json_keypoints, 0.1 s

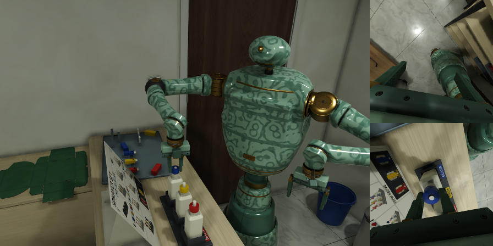R 447 -202 1032, 0 0 -100, -72 70 0, 34. L 270 282 991, 0 0 -100, 0 -100 0, 110. Base. Camera 1215 376 1694, -74 -52 -42, -58 82 1
{"right": {"points": [447.2, -202.1, 1152.5, 466.6, -220.6, 1032.5, 427.9, -183.2, 1032.5]}, "left": {"points": [269.6, 282.1, 1111.3, 269.5, 217.1, 991.3, 269.5, 347.1, 991.3]}, "base": [0.0, 0.0, 0.000]}

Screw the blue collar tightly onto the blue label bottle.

{"right": {"points": [447.0, -201.9, 1151.9, 451.0, -211.3, 1032.0, 443.3, -192.4, 1031.9]}, "left": {"points": [269.5, 282.1, 1111.4, 269.4, 217.1, 991.4, 269.4, 347.1, 991.4]}, "base": [0.1, 0.1, 0.000]}
